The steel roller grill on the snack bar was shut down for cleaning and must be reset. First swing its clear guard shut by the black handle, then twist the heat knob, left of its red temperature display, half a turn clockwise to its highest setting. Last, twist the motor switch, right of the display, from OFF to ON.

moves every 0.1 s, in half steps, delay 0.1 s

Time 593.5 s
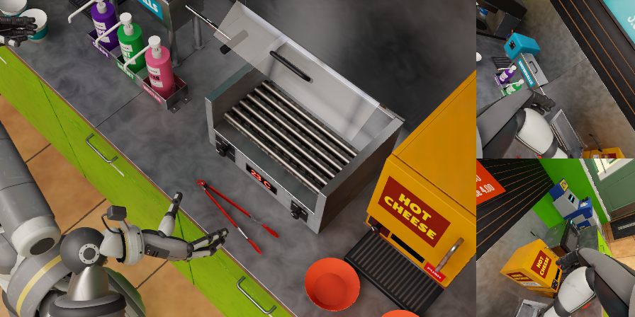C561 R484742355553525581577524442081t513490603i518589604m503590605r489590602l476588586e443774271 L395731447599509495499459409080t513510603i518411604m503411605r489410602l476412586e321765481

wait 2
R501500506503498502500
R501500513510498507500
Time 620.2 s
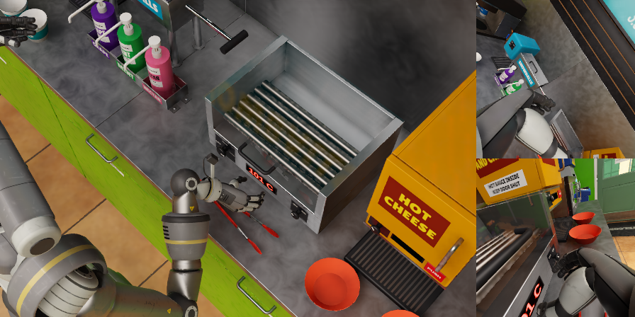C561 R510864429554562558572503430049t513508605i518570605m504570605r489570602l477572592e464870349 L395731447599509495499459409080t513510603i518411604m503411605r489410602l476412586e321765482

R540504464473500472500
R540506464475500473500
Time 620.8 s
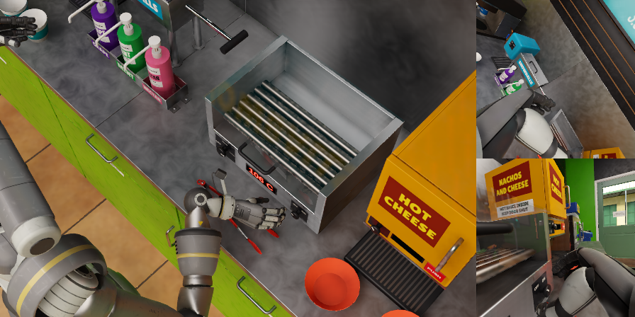C561 R522866418571557541567463435049t513508605i518570605m504570605r489570602l477572592e469865339 L395731447599509495499459409080t513510603i518411604m503411605r489410602l476412586e321765482

R533524481479500478500e513486482
R523524492484498481500
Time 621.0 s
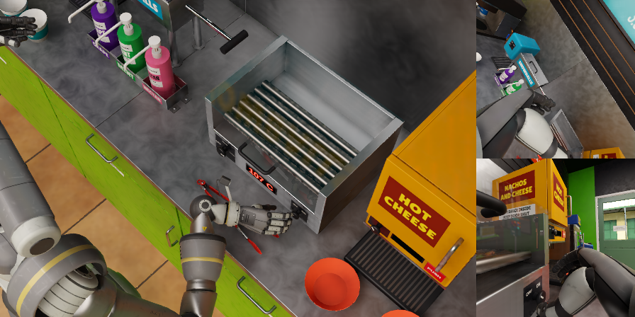C561 R527869415576554535563451439049t513508605i518570605m504570605r489570602l477572592e471864336 L395731447599509495499459409080t513510603i518411604m503411605r489410602l476412586e321765481

R511516498
R503504500497500498500
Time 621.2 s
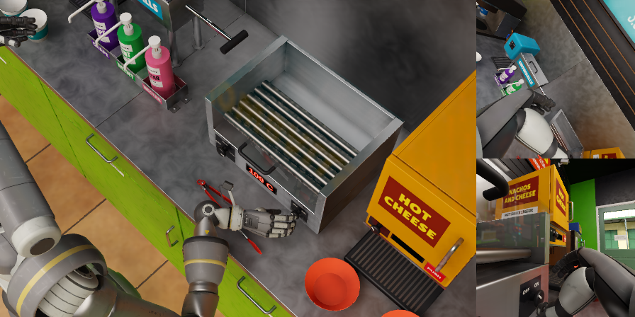C561 R529871414579551533560444443049t513508605i518570605m504570605r489570602l477572592e471863335 L395731447599509495499459409080t513510603i518411604m503411605r489410602l476412586e321765482

hold
hold
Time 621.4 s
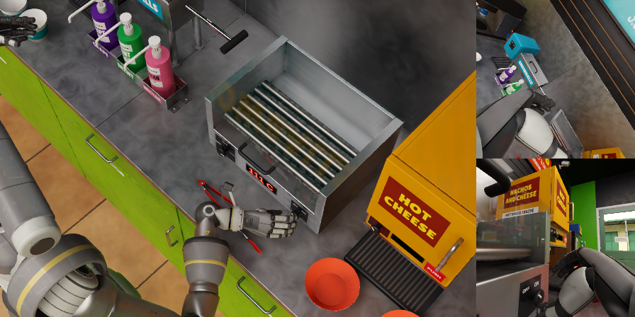C561 R529871414580551533560444443049t513508605i518570605m504570605r489570602l477572592e471863335 L395731447599509495499459409080t513510603i518411604m503411605r489410602l476412586e321765482

R514518512t500502500i500498500m500498500r500498500l500499500
R526532518t500505500i500495500m500495500r500495500l500495500
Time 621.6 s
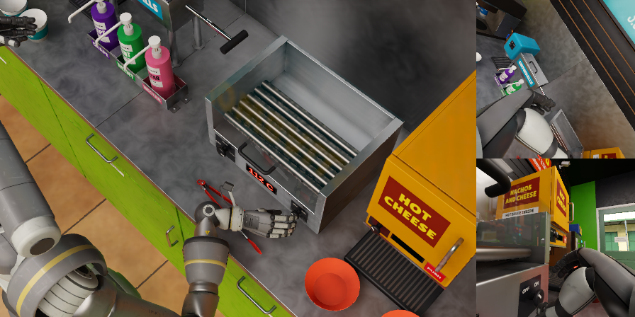C561 R530872415579551532560444443049t513509605i518570605m504570605r489570602l477572592e471863336 L395731447599509495499459409080t513510603i518411604m503411605r489410602l476412586e321765482

R526530518t500508500i500492500m500492500r500492500l500492500
R521520512502500501500t500510500i500490500m500490500r500490500l500490500
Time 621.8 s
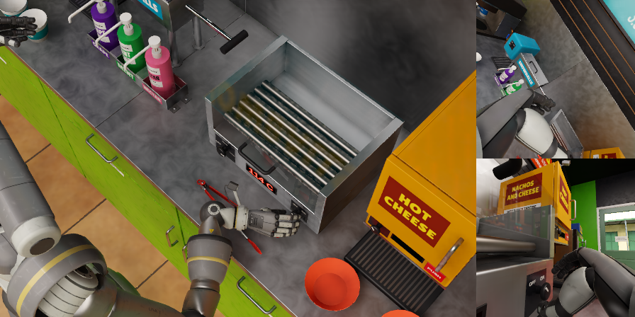C561 R533875417580551532560444443043t513511605i518567605m504567605r489567602l477569592e471864337 L395731447599509495499459409080t513510603i518411604m503411605r489410602l476412586e321765482

R511508505t500511500i500489500m500489500r500489500l500490500
Rt500511500i500494500m500490500r500495500l500490500
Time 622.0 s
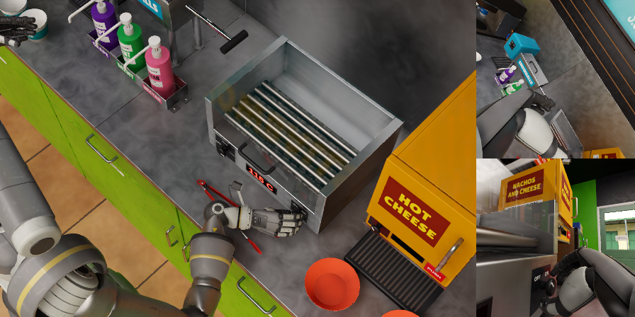C561 R535877418579551533560444442027t513519605i518559606m504559605r489559602l477561592e471864340 L395731447599509495499459409080t513510603i518411604m503411605r489410602l476412586e321765482

R500500500t500504500i500494500m500495500r500495500l500496500
Ri500498500m500501500r500495500l500495500
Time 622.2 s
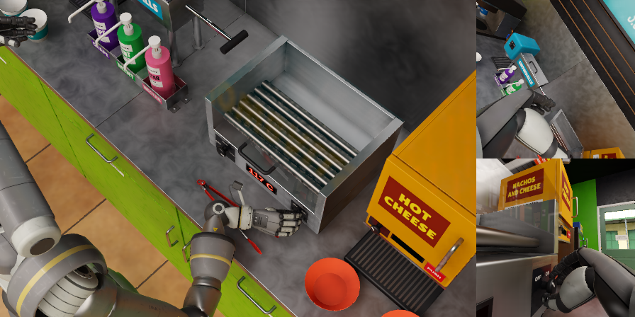C561 R535877418579551533560444442021t513522605i518556606m504555605r489557602l477557592e471864340 L395731447599509495499459409080t513510603i518411604m503411605r489410602l476412586e321765482

Rt501513496i499492498m500498499r500494500l500496500
R500500500502500501500t503525490i499487495m500494497
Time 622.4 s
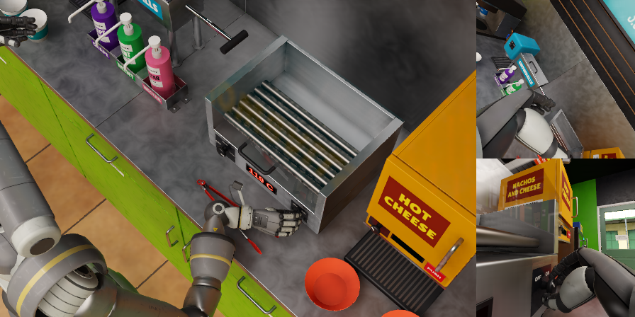C561 R535877418579551533560444442021t513522605i518555606m504555605r489553602l477555592e471864340 L395731447599509495499459409080t513510603i518411604m503411605r489410602l476412586e321765482

R500500500507500507500t502521492i499489496m500495498
R502498497512502514500t502518493
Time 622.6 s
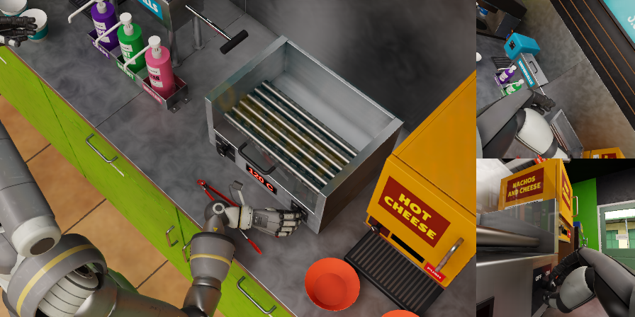C561 R535877418578553534561447441017t512525604i518554605m503555605r489551602l477552592e471864339 L395731448599509495499459409080t513510603i518411604m503411605r489410602l476412586e321765482

R502496497519502521500t502520493i499488496m500494498
R503498495526500526500t503517494i499490497m500495498e502496490
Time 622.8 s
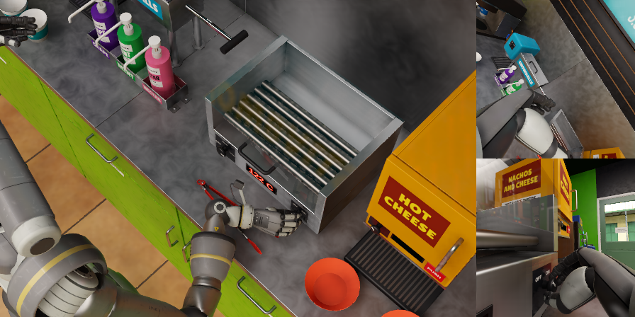C561 R535877418574556537564456437017t512525604i518554605m503555605r489551602l477552592e470864339 L395731447599509495499459409080t513510603i518411604m503411605r489410602l476412586e321765482

R502498494528500527500t503520493i500489496
R502498494527500528500
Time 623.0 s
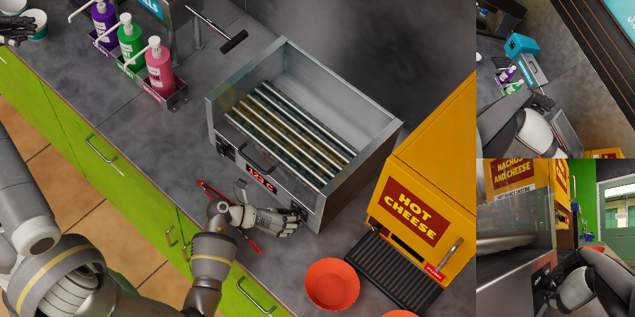C561 R535877418570558542568466435018t512524604i517554605m503554605r489551602l477552592e471864338 L395731447599509495499459409080t513510603i518411604m503411605r489410602l476412586e321765481

R503498495527500528500t503523491i499487495m501494498
R503498495527500528500t503522492i499488496
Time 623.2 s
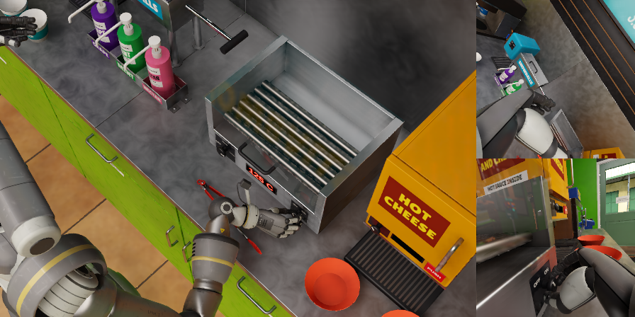C561 R535877418562561550571484431017t512525604i518554605m503554604r489551602l477552592e470864337 L395731447599509495499459409080t513510603i518411604m503411605r489410602l476412586e321765482

R503500495527500528500e502498487
R503500495527502528500i499488496
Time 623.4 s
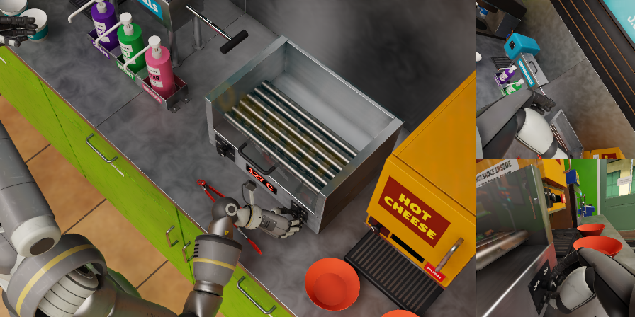C561 R535877418555562556572499431017t512525604i519554605m504554605r489551602l477552592e470864335 L395731447599509495499459409080t513510603i518411604m503411605r489410602l476412586e321765482

R503500495527502528500
R503500495528500530500t504521492i498489496m500495498
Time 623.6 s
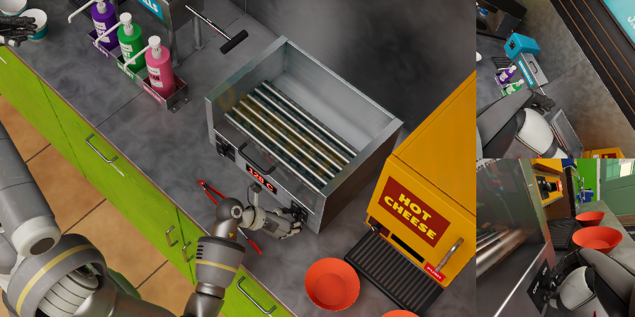C561 R535877418549561562571514431017t512525604i518554605m504554605r489551602l477552592e470864334 L395731448599509495499459409080t513510603i518411604m503411605r489410602l476412586e321765482

R505502493528500530500t504520492
R505502493527500528500e499498487
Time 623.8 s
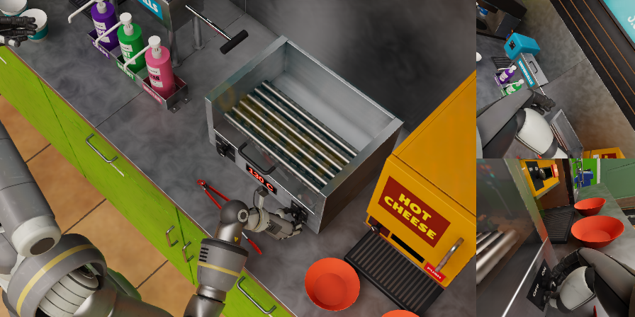C561 R535877418542559569569529434017t512525604i518554605m503554604r489551602l477552592e469865333 L395731447599509495499459409080t513510603i518411604m503411605r489410602l476412586e321765482

R503502495527500528500e500496486
R503504495527500528500
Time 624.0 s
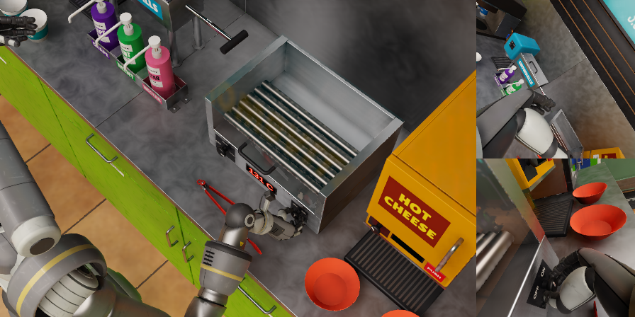C561 R535877418536555575565543437017t513525604i517554605m503554604r489551602l477552592e469864332 L395731447599509495499459409080t513510603i518411604m503411605r489410602l476412586e321765482

R502504494527502528500
R502504494525502530500t503522492i500487496
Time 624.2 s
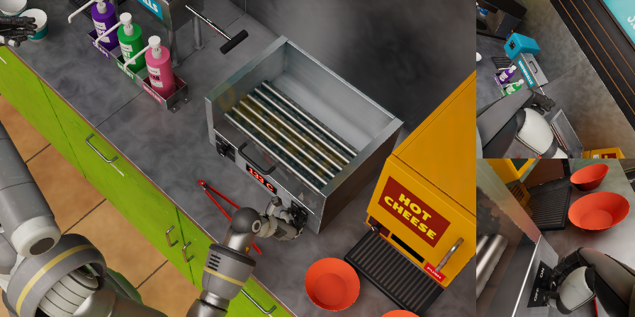C561 R535877418531551581560555442017t513525604i517554605m503554604r489551602l477552592e469865331 L395731447599509495499459409080t513510603i518411604m503411605r489410602l476412586e321765482

R503504495525500530500
R503506495527500528500
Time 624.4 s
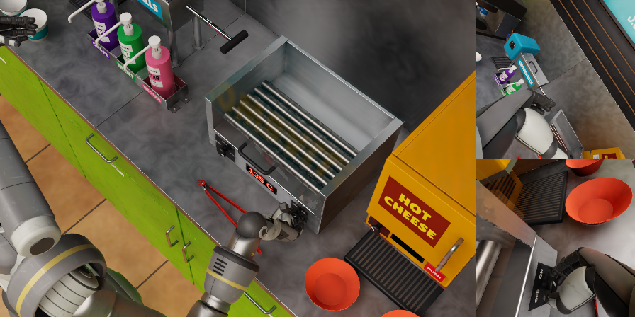C561 R535877418525546585553567449017t513525604i519554605m503554604r489551602l477552592e468865331 L395731447599509495499459409080t513510603i518411604m503411605r489410602l476412586e321765482

R503506495527500528500
R503506495527500528500e496502492
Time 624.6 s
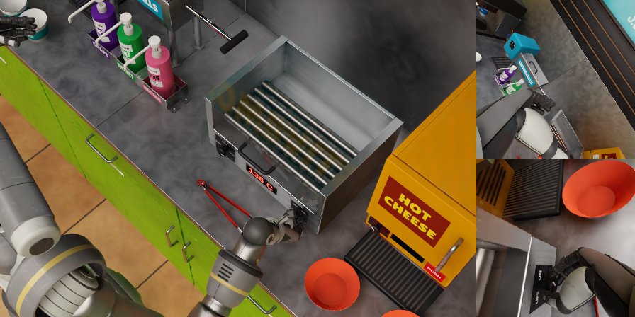C561 R535877417521539590546577456017t513525604i519554605m503554604r489551602l477552592e467866331 L395731447599509495499459409080t513510603i518411604m503411605r489410602l476412586e321765482

R503506495523500526500t503520493i498489496
R501506496519500521500
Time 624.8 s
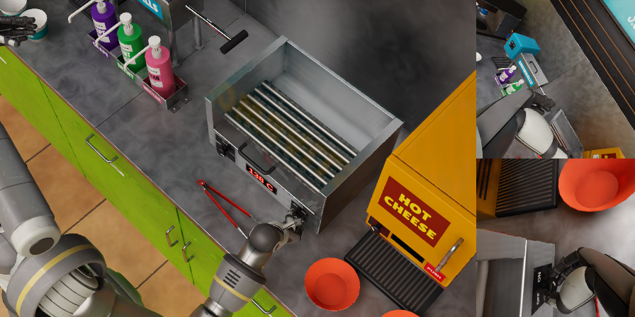C561 R536877417517532593538585464017t512525604i519553605m503554604r489551602l477552592e467866330 L395731447599509495499459409080t513510603i518411604m503411605r489410602l476412586e321765482

R501504496511500512500
R500504497
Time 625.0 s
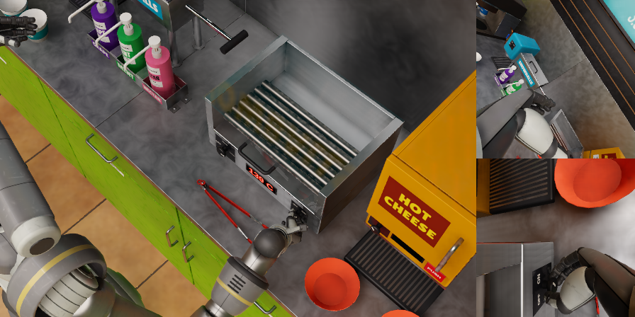C561 R536877417515528595533589469017t511525604i518553605m503555604r489551602l477552592e467866330 L395731447599509495499459409080t513510603i518411604m503411605r489410602l476412586e321765482

hold
Rt505519493
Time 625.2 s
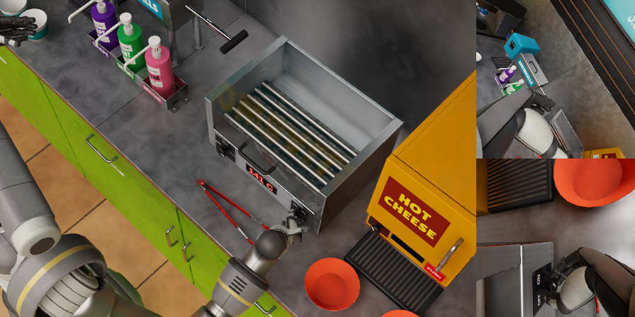C561 R536877417515528595533589469017t511525604i518553605m503555604r489551602l477552592e467866330 L395731447599509495499459409080t513510603i518411604m503411605r489410602l476412586e321765482

hold
hold
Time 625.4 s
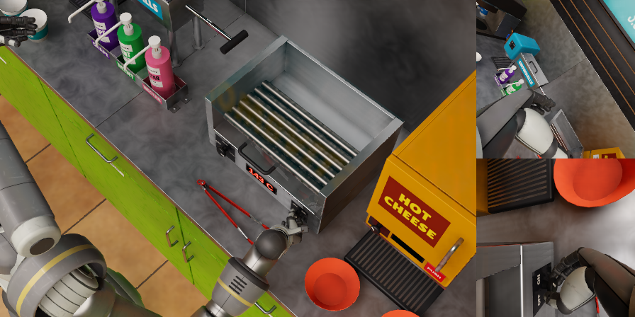C561 R536877417515528595533589469017t511525604i518553605m503555604r489551602l477552592e467866330 L395731447599509495499459409080t513510603i518411604m503411605r489410602l476412586e321765482

hold
R498504499499502502500t504515496i499492498m500496499
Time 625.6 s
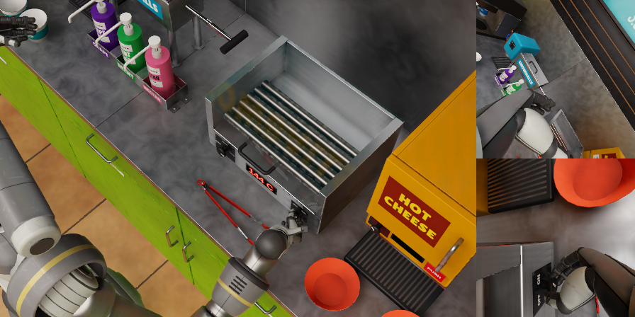C561 R536877417515528595533589469017t511525604i518553605m503555604r489551602l477552592e467866330 L395731447599509495499459409080t513510603i518411604m503411605r489410602l476412586e321765482

Rt501505499i500497500m500499500
Rt500499500i500501500m500501500
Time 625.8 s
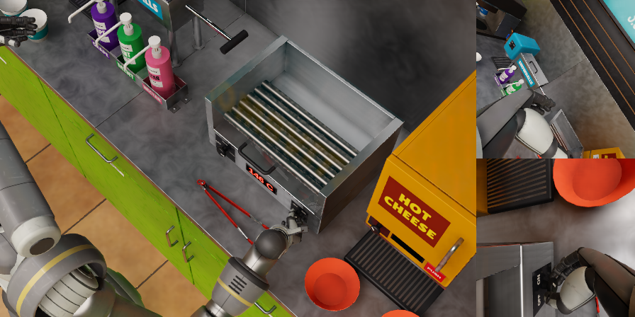C561 R536877417516528595533589468018t511524604i518553605m503555604r489551602l477552592e467866330 L395731447599509495499459409080t513510603i518411604m503411605r489410602l476412586e321765481

Rr500501500l500501500
Rm500501500r500502500l500502500
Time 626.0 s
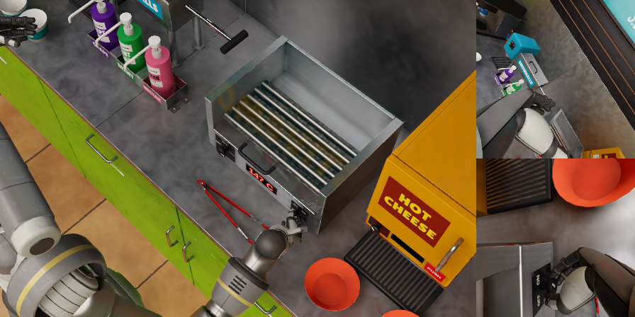C561 R536877417516528595533589468021t511522604i518554605m503555604r489551602l477552592e467867330 L395731447599509495499459409080t513510603i518411604m503411605r489410602l476412586e321765482

Rt500500499i500502500m500502500
R498500496t500498499i500504500m500504500r500504500l500504500
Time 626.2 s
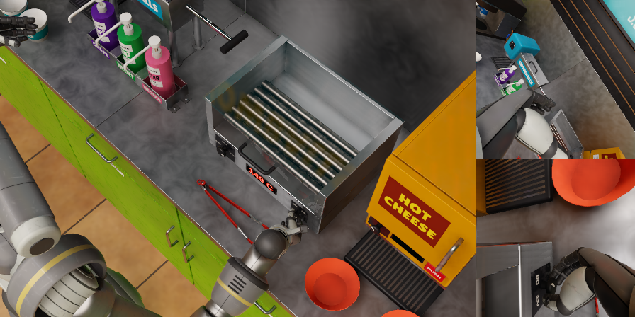C561 R536877417516528595532589468021t511522604i518555605m503556604r489552602l477553592e467867330 L395731447599509495499459409080t513510603i518411604m503411605r489410602l476412586e321765482

R496500492t500494500i500508500m500507500r500508500l500508500
R495496487t501490501i499512500m500510501r500511500l499513500
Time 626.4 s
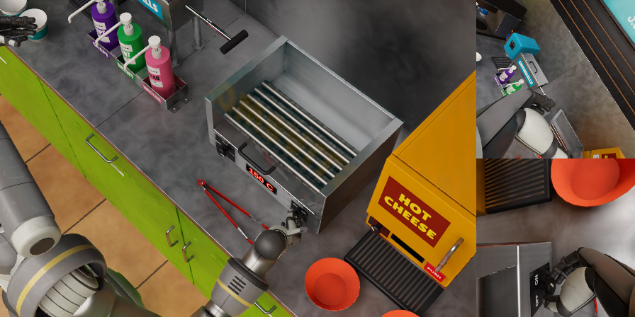C561 R535878416516528595532589468027t511519603i518559605m503559605r489556602l477557592e466867329 L395731447599509495499459409080t513510603i518411604m503411605r489410602l476412586e321765482

R494488481t501489501i500512500m500511501r500514500l500512500
R486474471493498493500t501489500i500511500m500512500r500511500l500514499
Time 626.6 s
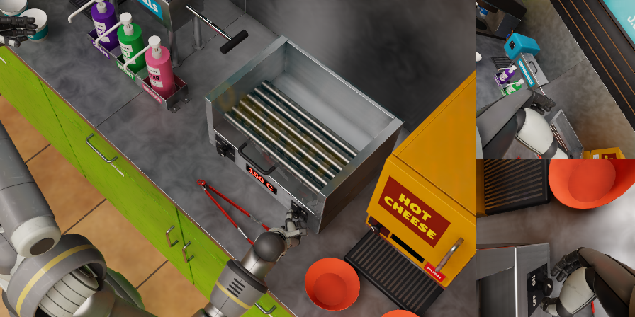C561 R534876414516528595532589468042t512512604i518567605m503566605r489564602l476566592e466867327 L395731447599509495499459409080t513510603i518411604m503411605r489410602l476412586e321765482

R477458460486498485500m500508500r500510500l501508500
R465438456481500479500m500504500
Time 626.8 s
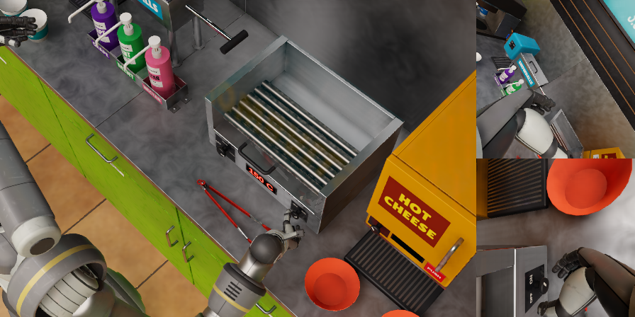C561 R533873411516531594536586465051t512508604i518572605m503572605r489569602l477573592e466866325 L395731447599509495499459409080t513510603i518411604m503411605r489410602l476412586e321765482

R455428456478500475500t500498500
R445428457477500474500l500501500
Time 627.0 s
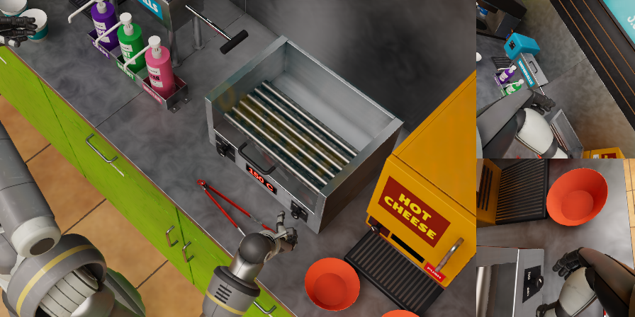C561 R527864405520538590545578457056t512505604i518573605m503574605r489573602l477574592e466863317 L395731447599509495499459409080t513510603i518411604m503411605r489410602l476412586e321765481

R441432459476500476500e512466455
R451446466479500481500
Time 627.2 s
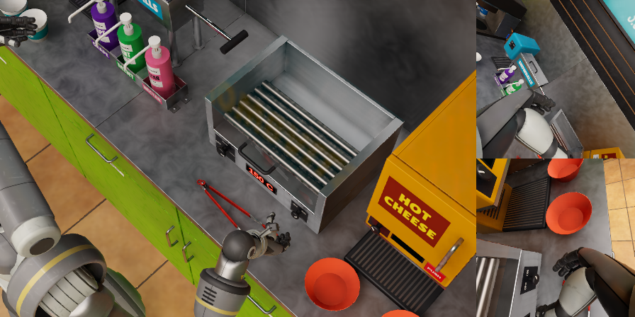C561 R522859401524543587550571451056t512505604i518573605m503574605r489573602l477575592e466862315 L395731447599509495499459409080t513510603i518411604m503411605r489410602l476412586e321765482

R464466475486500485500
R480484486491500491500
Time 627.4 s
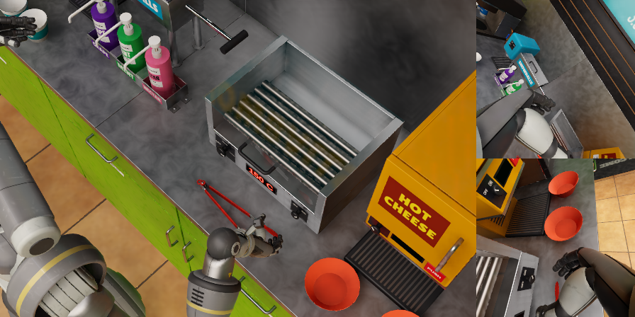C561 R517853397528548584556563446057t512505604i518573605m503574605r489573602l477575592e468857310 L395731447599509495499459409080t513510603i518411604m503411605r489410602l476412586e321765482

hold
hold
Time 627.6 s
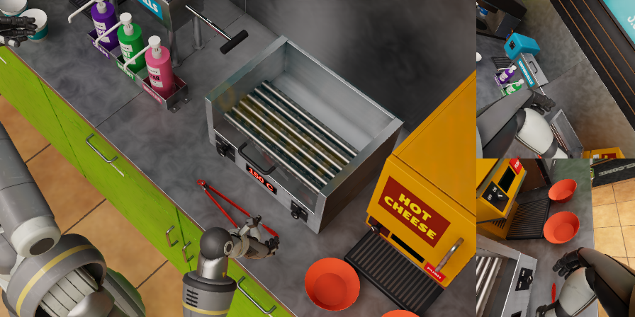C561 R516852396528549583556561445057t512505604i518573605m503574605r489573602l477575592e468857309 L395731447599509495499459409080t513510603i518411604m503411605r489410602l476412586e321765482

hold
hold
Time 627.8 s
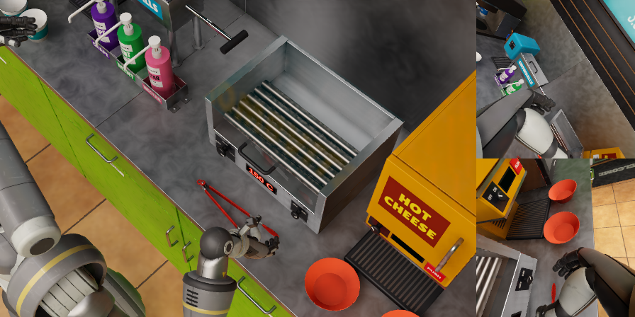C561 R516852397528549583556561445057t512505604i518573605m503574605r489573602l477575592e468857309 L395731447599509495499459409080t513510603i518411604m503411605r489410602l476412586e321765482

hold
hold
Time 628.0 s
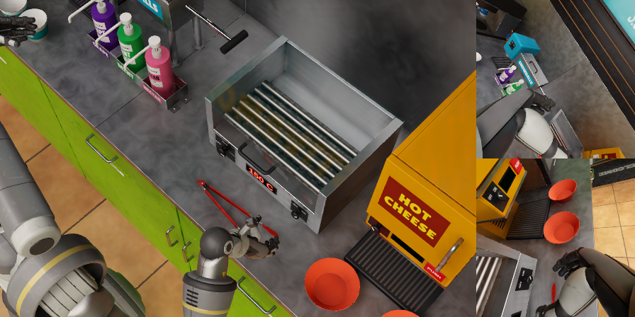C561 R516852397528549583556561445057t512505604i518573605m503574605r489573602l477575592e468857309 L395731447599509495499459409080t513510603i518411604m503411605r489410602l476412586e321765481

hold
hold
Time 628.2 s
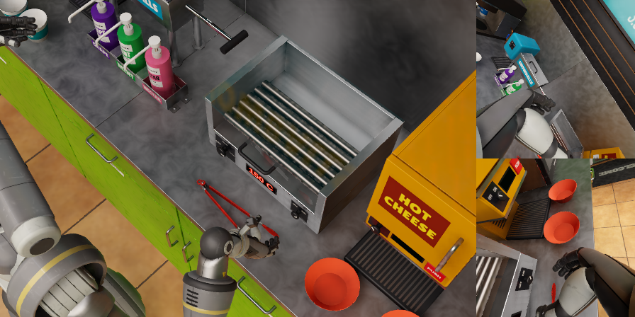C561 R516852397528549583556561445057t512505604i518573605m503574605r489573602l477575592e468857309 L395731447599509495499459409080t513510603i518411604m503411605r489410602l476412586e321765481

hold
hold
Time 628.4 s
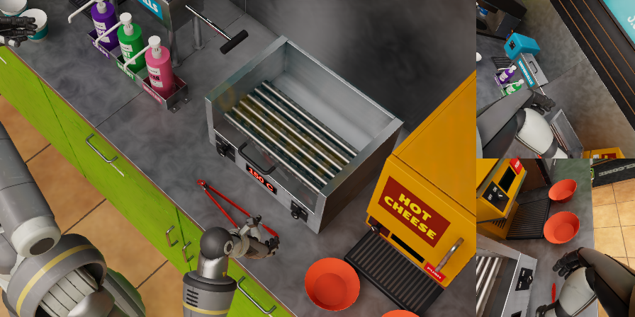C561 R516852397528549583556561445057t512505604i518573605m503574605r489573602l477575592e468857309 L395731447599509495499459409080t513510603i518411604m503411605r489410602l476412586e321765481

hold
hold
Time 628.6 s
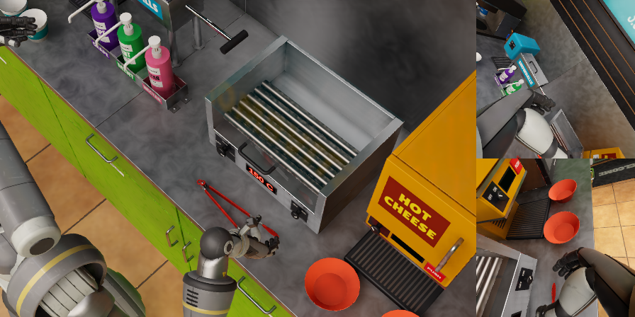C561 R516852397528549583556561445057t512505604i518573605m503574605r489573602l477575592e468857309 L395731447599509495499459409080t513510603i518411604m503411605r489410602l476412586e321765481

hold
hold
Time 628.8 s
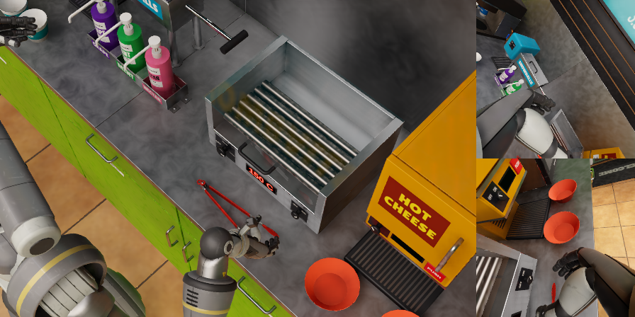C561 R516852397528549583556561445057t512505604i518573605m503574605r489573602l477575592e468857309 L395731447599509495499459409080t513510603i518411604m503411605r489410602l476412586e321765481

hold
hold
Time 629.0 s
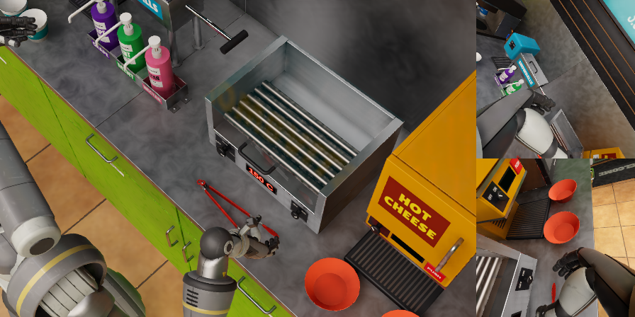C561 R516852397528549583556561445057t512505604i518573605m503574605r489573602l477575592e468857309 L395731447599509495499459409080t513510603i518411604m503411605r489410602l476412586e321765482

hold
hold
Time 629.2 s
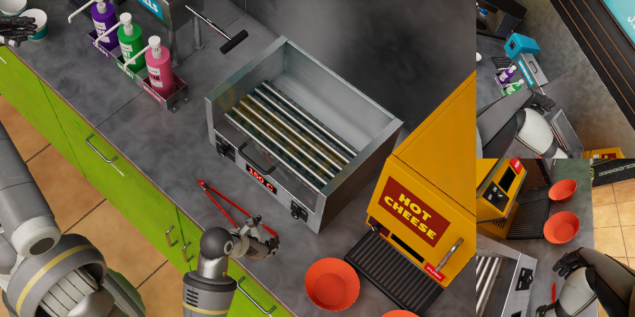C561 R516852397528549583556561445057t512505604i518573605m503574605r489573602l477575592e468857309 L395731447599509495499459409080t513510603i518411604m503411605r489410602l476412586e321765482

hold
hold
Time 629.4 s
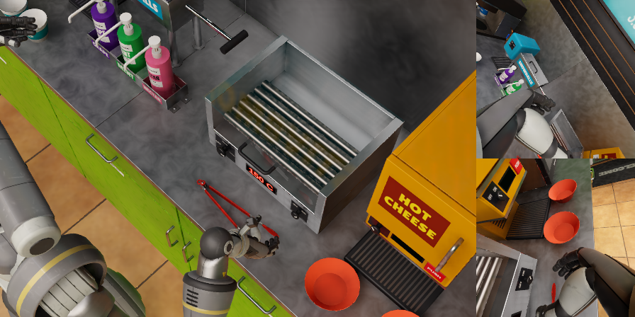C561 R516852397528549583556561445057t512505604i518573605m503574605r489573602l477575592e468857309 L395731447599509495499459409080t513510603i518411604m503411605r489410602l476412586e321765482

hold
hold
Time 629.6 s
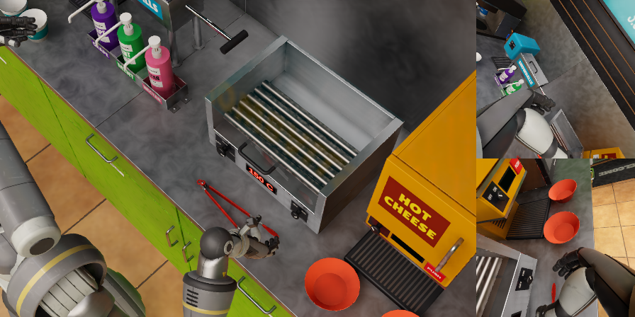C561 R516852397528549583556561445057t512505604i518573605m503574605r489573602l477575592e468857309 L395731447599509495499459409080t513510603i518411604m503411605r489410602l476412586e321765481

hold
hold
